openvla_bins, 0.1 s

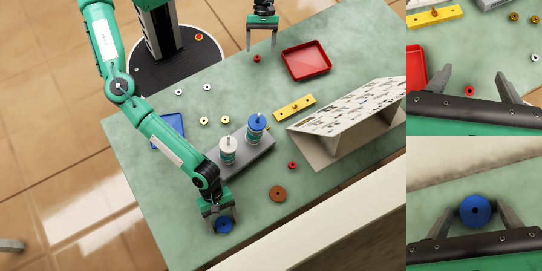R 68 293 1104, 29 84 46, -92 38 -10, 78. L 213 -324 1234, 0 89 45, -100 -3 6, 78. Base. Camera 1155, -5 -36 -93

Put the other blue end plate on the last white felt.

128 128 128 128 128 128 182 128 128 139 127 129 130 182 128 128 128
